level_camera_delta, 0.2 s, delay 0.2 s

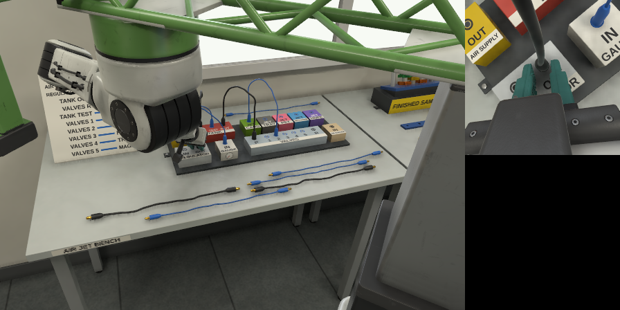R -105 691 1039, 13 78 62, 98 0 -21, 23. Base. Camera 755, 1 57 82, 100 -2 0

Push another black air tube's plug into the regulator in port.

R490477447498497501500
